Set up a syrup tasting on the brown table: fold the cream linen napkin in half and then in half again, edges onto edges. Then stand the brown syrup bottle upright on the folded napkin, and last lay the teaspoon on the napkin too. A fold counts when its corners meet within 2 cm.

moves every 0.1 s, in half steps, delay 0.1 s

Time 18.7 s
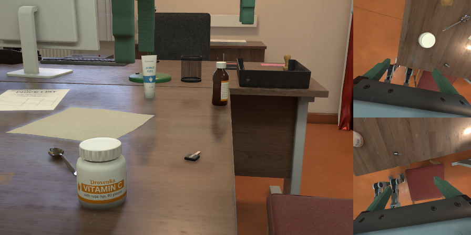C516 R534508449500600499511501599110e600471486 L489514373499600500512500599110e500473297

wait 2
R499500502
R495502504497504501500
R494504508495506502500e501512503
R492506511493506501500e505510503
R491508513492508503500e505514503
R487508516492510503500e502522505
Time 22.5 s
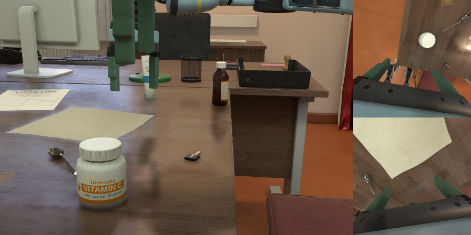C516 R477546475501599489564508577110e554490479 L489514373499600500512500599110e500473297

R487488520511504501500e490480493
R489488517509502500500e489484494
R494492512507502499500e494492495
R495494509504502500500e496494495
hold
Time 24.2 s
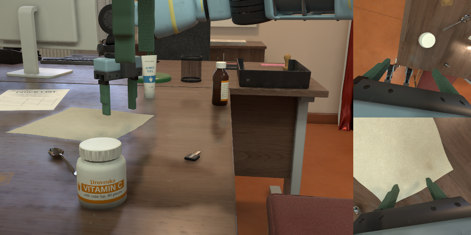C516 R466565489500600500566500575071e539497469 L489514373499600500512500599110e500472297

R497526501
R500518500e497502496
R502510501
R500510500
hold
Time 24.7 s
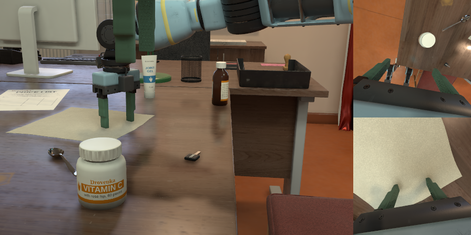C516 R465571490500600501566499575071e537500467 L489514373499600500512500599110e500473297

hold
R511508501
R525506500500498500500
R546506499
R562506498498496499500
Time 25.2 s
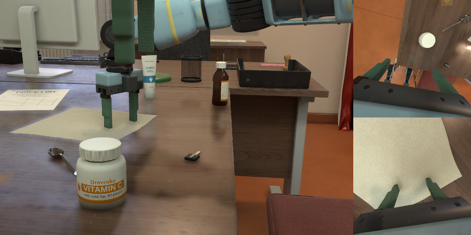C516 R468572490500600501565499576071e540499470 L489514373499600500512500599110e500473297

R571506498498494499500
R572506497
R572506497500496500500
R572506497500496500500e571490532
R573506495498496499500e569488527
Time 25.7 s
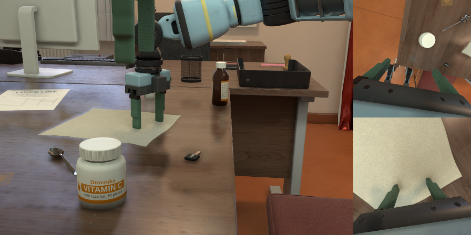C516 R486572489499600501562500579071e559497482 L489514373499600500512500599110e500473297

R572506497498496499500
R572506497498496499500
R570506496499496497500
R558506496
R544506498
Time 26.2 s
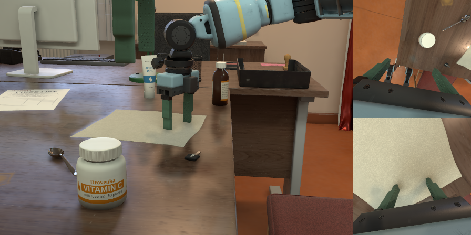C516 R504572488499600501559500581071e577495488 L489514373499600500512500599110e500472297

R526506498
hold
hold
hold
R497482496500502500497
R489462492500508500494
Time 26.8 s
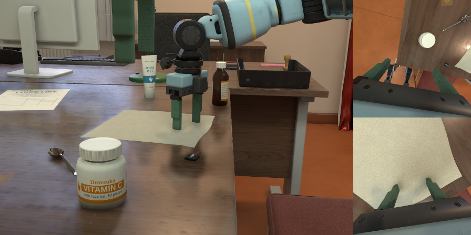C516 R508572488500600500559500581071e582495488 L489514373499600500512500599110e500472297

R469462486500522500500
R453478478500532500500
R444488473500538500500
R444492473498538499496
R443490475500538500500e443490484
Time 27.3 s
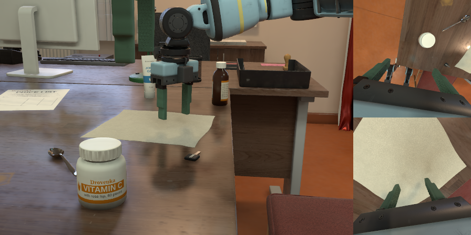C516 R499564483500600501575500566065e574494487 L489514373499600500512500599110e500472297

R443490475500538500497e442488481
R442490472500538500500
R444492473500538500497
R444492473499538502500
R443490475499538502497
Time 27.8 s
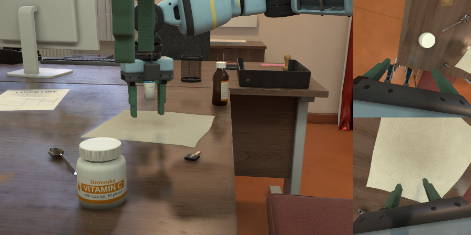C516 R483562476500600500594500535055e559492481 L489514373499600500512500599110e500472297

R441490474500538500500
R444492473500536500500
R442492472500536500500
R443490475500538500494e445494458
R443490475502538501500e443492454
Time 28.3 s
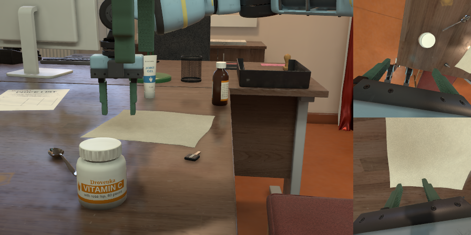C516 R467560469500600500600500500052e543492473 L489514373499600500512500599110e500472297

R448490475502534501500
R468496483500522500500
hold
R499500502
hold
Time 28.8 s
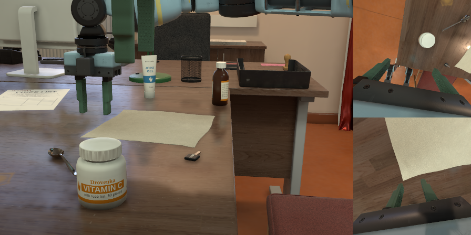C516 R457558464500600500597500475046e533492463 L489514373499600500512500599110e500473297

R501506503
R503534511
R504562518
R502560514
R499542506
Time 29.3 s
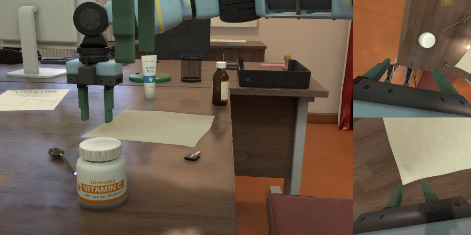C516 R457565466500600500597500476046e533495463 L489514373499600500512500599110e500473297

R500526500
R500520500
R500510500
hold
hold
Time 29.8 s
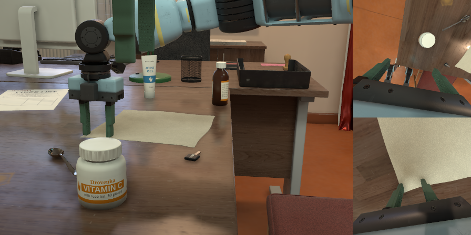C516 R457572467500600500597500476046e532499463 L489514373499600500512500599110e500473297

R503504499500500500495
R505504498500500500490
R505504498
R505504498500500500490
R507504499500500500490
R509504500500500500493
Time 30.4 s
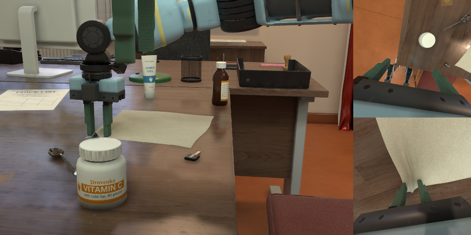C516 R458572466500600500597500476026e534499464 L489514373499600500512500599110e500473297

R512504499
R512504499500500500491
R512504499500500500491
R510504498500500500495
R510504498500500500495
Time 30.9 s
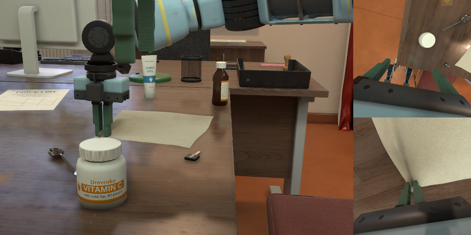C516 R461572466499600500597501476009e536498466 L489514373499600500512500599110e500473297

R508504497
R507502499
hold
R504502500e496492500
R504498500e497492501
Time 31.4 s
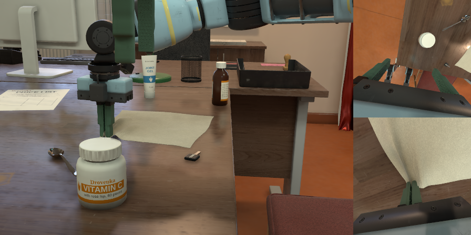C516 R462572466499600500597501476002e538498468 L489514373499600500512500599110e500473297

R508492497
R515484497
R526466493
R539454491
R547452488
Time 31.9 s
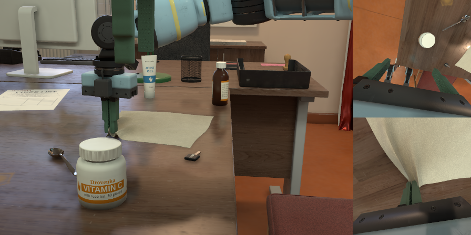C516 R466568465499600500597501476002e541495471 L489514373499600500512500599110e500473297

R551456488
R555466486
R557478487501500498500e543482525
R536490492e527492514
R511496497e507496504
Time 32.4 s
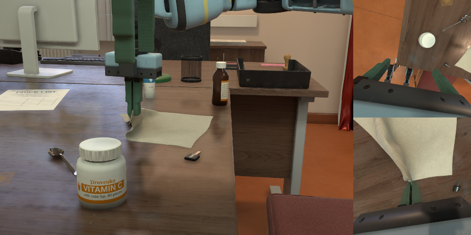C516 R480557461499600501597501476002e554490479 L489514373499600500512500599110e500473297

hold
hold
R500500500
hold
hold
R523504491
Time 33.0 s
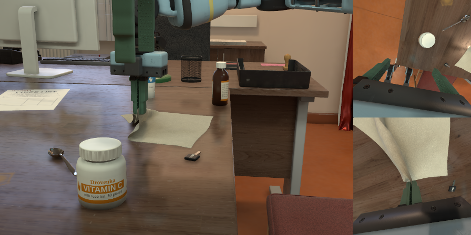C516 R481557461500600500597500476002e555489480 L489514373499600500512500599110e500473297

R544510480
R552518478
R547526479
R539534482
R532540487
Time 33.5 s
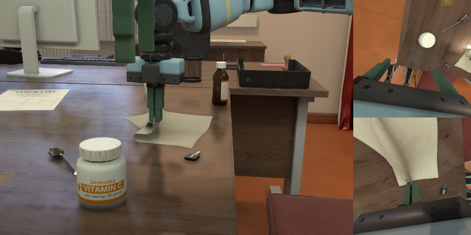C516 R491561456500600501597501476002e563491483 L489514373499600500512500599110e500473297

R523540491
R512536495500500500520
R506522497
hold
R500500500
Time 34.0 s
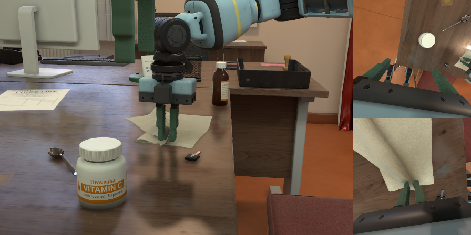C516 R497570454500600500597500476021e565494484 L489514373499600500512500599110e500473297

R500496500
R500476500
R500458500
R500468500
hold
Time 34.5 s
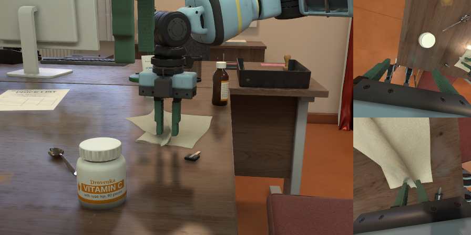C516 R497565454500600500597500476022e566493484 L489514373499600500512500599110e500473297

hold
hold
hold
R484496530500484500504e498492499
R467490559500468500508
R459488571500462500500
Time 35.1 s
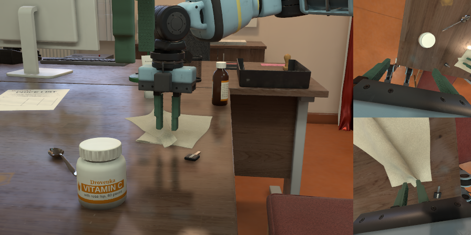C516 R496563456500600500598500480026e566492484 L489514373499600500512500599110e500472297

R462490568500462500504
R462488568500462500500
R461488570500462500505
R461488570500462500500
R462490568500462500504
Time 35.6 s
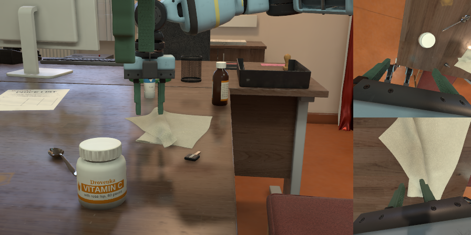C516 R485560476500600500599500516039e561492482 L489514373499600500512500599110e500472297

R462490568502462501500e463496481
R464490565502464501500e456496477
R477492540502478501500
hold
hold
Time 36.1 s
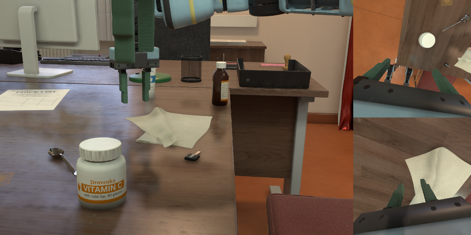C516 R476558492500600500589500545043e551492477 L489514373499600500512500599110e500473297

hold
R510530523500486500500
R520560544500474500500
R519564537500480500500
R508546515
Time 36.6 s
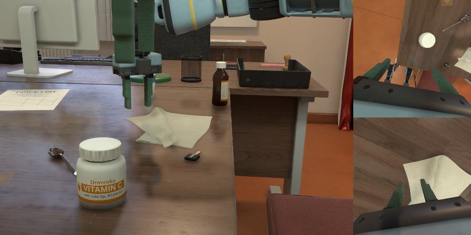C516 R478564497500600500584500554043e551495478 L489514373499600500512500599110e500473297

R501530503
R500522500500500500500
R500512500
hold
hold
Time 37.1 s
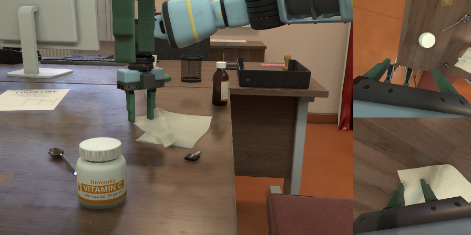C516 R479571499500600500582500557043e551498477 L489514373499600500512500599110e500473297

R502504501500500500494
R504504502500500500490
R504504502
R505504503500500500492
R506504505
R506504505500500500491
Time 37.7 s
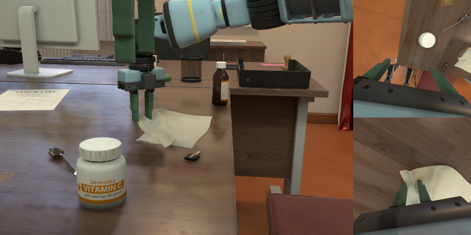C516 R479571499500600501582500557026e552498478 L489514373499600500512500599110e500473297

R508504506
R509504505500500500493
R510504507
R510504507500500500495
R508504506
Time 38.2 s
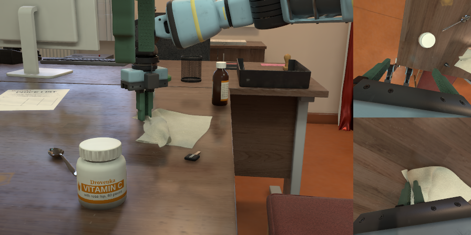C516 R481571501499600501582500557009e553498479 L489514373499600500512500599110e500473297

R507504504
R507504504
hold
R505502503
R505500503
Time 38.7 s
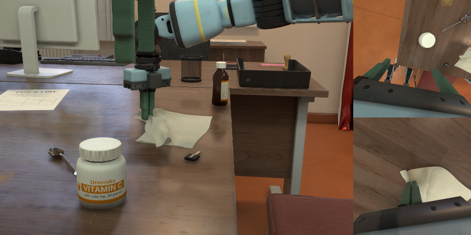C516 R482571502499600500582501557002e555498480 L489514373499600500512500599110e500473297

R508494502
R512484502
R521470502
R529460501e536476517
R533454501
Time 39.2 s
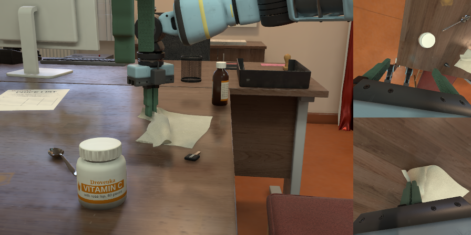C516 R486568502499600501582500557002e559496482 L489514373499600500512500599110e500473297

R535452502
R539460502
R542468502
R529482501
R509494500
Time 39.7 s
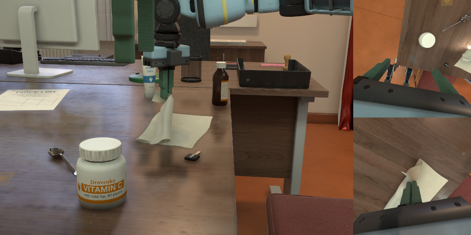C516 R496557503499600501582501557002e571492486 L489514373499600500512500599110e500473297

hold
hold
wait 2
R500500500
R502500501500502500500
R508502502500514504500
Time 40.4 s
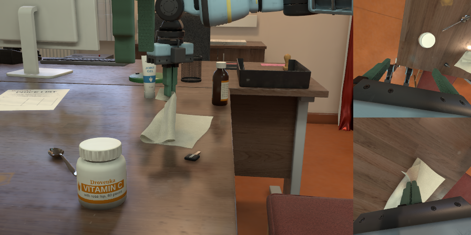C516 R497556503499600500582500557002e572492486 L489514373499600500512500599110e500473297

R514502503502526510500
R518502505501532512500
R516502504500532513500
R515506506500532513500
R515506506500532513500
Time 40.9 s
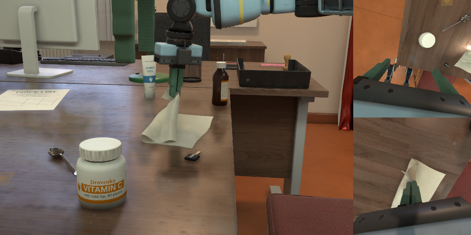C516 R500557503491600502592508537002e581493488 L489514373499600500512500599110e500473297

R518506505499532515500
R518508505499530515500
R515512506499530515500
R513512505498530517500
R516514504497528519500
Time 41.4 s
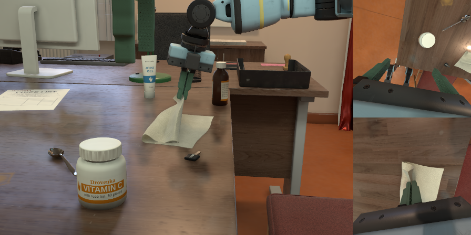C516 R505559505478597506597521509002e592495489 L489514373499600500512500599110e500473297

R516518504496528521500
R515522506496526521500
R511524506497522523500
R509528505500518527500
R508528502500514525500e539510493 Le500498500
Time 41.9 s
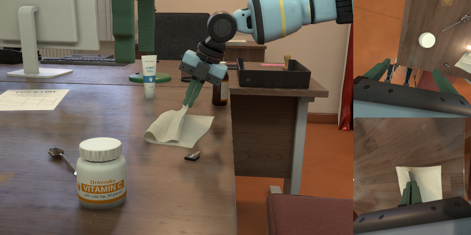C516 R508564506462592510590539484002e604496489 L489514373499600500512500599110e500473297

R506518501501508516500
hold
R500502500
hold
hold
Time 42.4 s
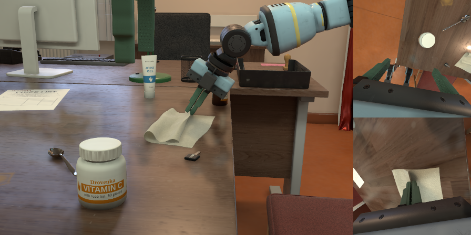C516 R510568506451586513584550478002e609497488 L489514373499600500512500599110e500472297

R500500496
R499500493500500500520
R498500495
hold
hold
R500496500
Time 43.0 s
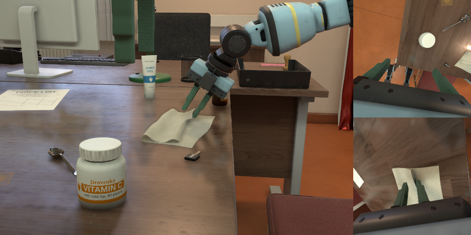C516 R509568505451586513583550478022e609497488 L489514373499600500512500599110e500472297

R500476500
R500458496499500497503
R496460473497498492500
R492472446497496485504
R486484423496494478500
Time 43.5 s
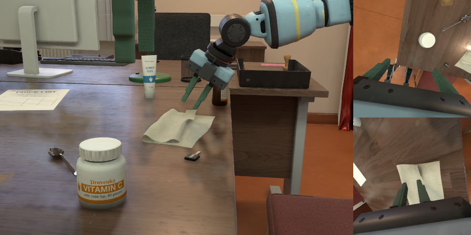C516 R509561503454588512585548478025e610497488 L489514373499600500512500599110e500472297

R482494409494494472504
R483498403495494470500
R484498401495492470505
R482498400492492471500
R483498403492494471504e411486494
